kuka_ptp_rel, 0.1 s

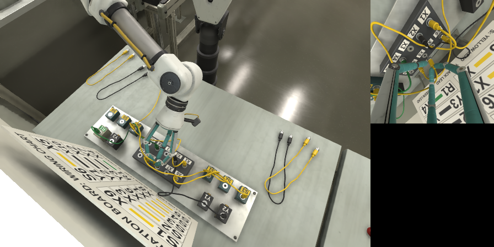R joints 104 3 -116 82 -116 66 -94, 672 90 100, 64 -7 -77, 77 10 63, 14, tips 0 -22 199, 8 8 201, -8 3 200. Torso joints 387. Base. Camera 772 259 688, -40 -22 -89, -45 89 -2

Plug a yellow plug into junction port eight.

PTP_REL {A1 0.20, A2 -0.30, A3 -0.52, A4 0.01, A5 -0.08, A6 -0.09, A7 -2.10}
GRIP(0.0)
